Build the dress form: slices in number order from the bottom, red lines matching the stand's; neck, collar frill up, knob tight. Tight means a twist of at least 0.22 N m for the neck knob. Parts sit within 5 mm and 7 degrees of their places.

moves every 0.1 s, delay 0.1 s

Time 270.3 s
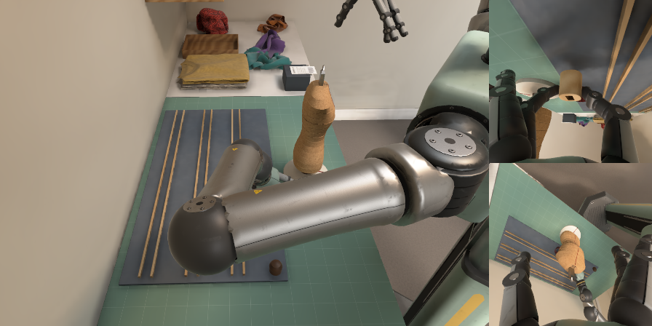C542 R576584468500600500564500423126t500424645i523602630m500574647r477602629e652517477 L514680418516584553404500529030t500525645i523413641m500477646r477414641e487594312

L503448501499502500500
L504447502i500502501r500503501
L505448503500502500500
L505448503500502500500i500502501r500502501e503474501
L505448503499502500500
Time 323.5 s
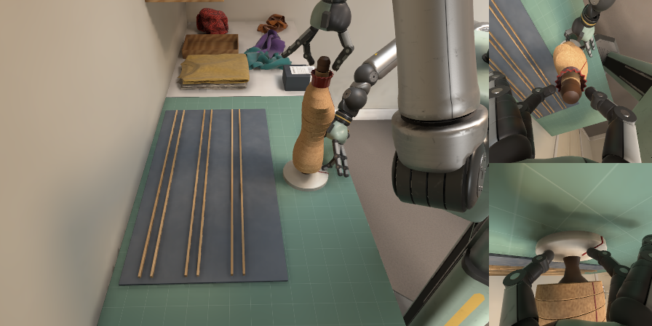C542 R560690457452578461564500423052t500464645i523603629m500534646r477601631e652596516 L549598448500600500589500455046t500533644i523401632m500469646r477401632e549510366

L500499498501450500500i500497497r500496496
L500500498500448501500r500497497
L500500498500449501500i500499499
Rm500502501 L501499499500449500500
L501499499500448500500
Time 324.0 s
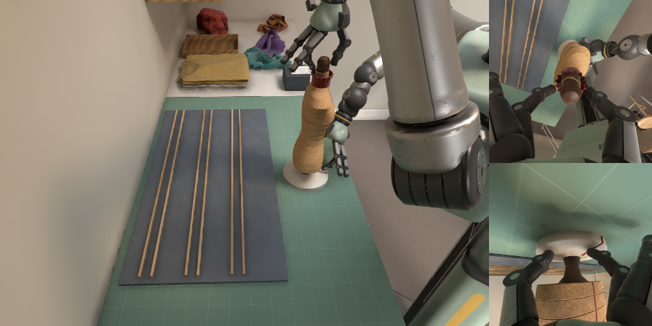C542 R560690457452578460564500423052t500464645i523603629m500534646r477601631e652596516 L549598448500600500588500547046t500533644i523397629m500469646r477398629e541513368

L500499499500449500500
L500499498500448500500
L500500498500448501500
L500500499500448501500
L501499499500449500500e497504505
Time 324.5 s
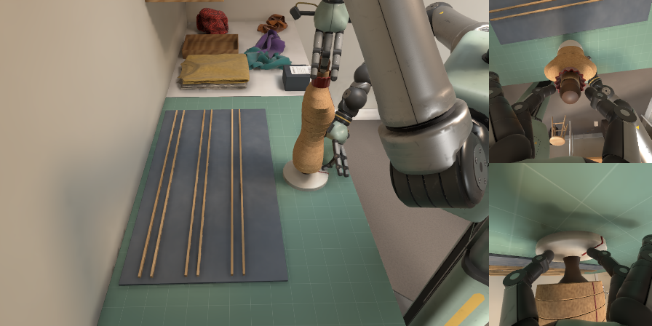C542 R560690457452578460564500423052t500464645i523603629m500534647r477601631e652596516 L549598448500600500509500600046t500533644i523397629m500469646r477397629e534518371

L500499498500449500500e500500502
L500500498500448500500e501500501
L500500498500449500500e501500501
L500499498500449500500e500501502
L500499499500449500500e501500502
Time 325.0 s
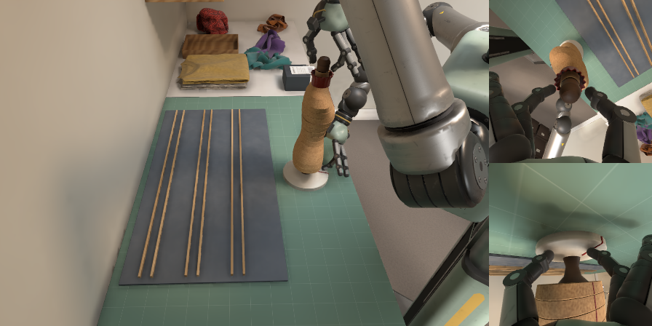C542 R560690457452578460564500423052t500464645i523603629m500534647r477601631e652596516 L549598448500600500423500563046t500533644i523397629m500469646r477397629e532519372

L500500499500448500500e501501502
L500500498500448500500e501501502
L500499498500448500500e501500501
L500499498500449500500e499501502
L500500498500448500500e500500502
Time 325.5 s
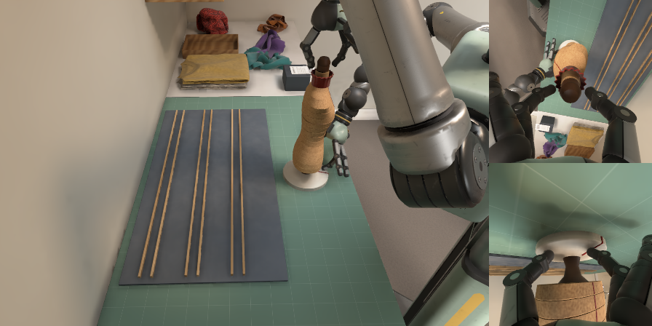C542 R560690457452578460564500423052t500464645i523603629m500534647r477601631e652596516 L549598448500600500404500470046t500533644i523397629m500469646r477397629e533519372

L500500499500449500500e500501502
L501499499500449500500e500501502
L501499498500448500500e501500501
L500499498500448501500e500501501
L500500498500448501500e500500501
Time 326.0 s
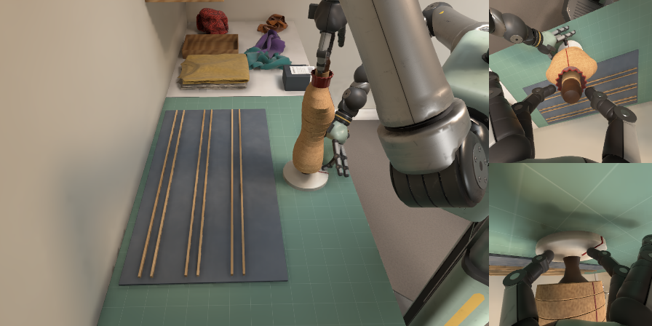C542 R560690457452578460564500423052t500464645i523603629m500534647r477601631e652595516 L549598448500600500471500404046t500533644i523397629m500469646r477397629e533519372

L500500499501452500500e498502501
L500499499501469500500
hold
hold
L500500498
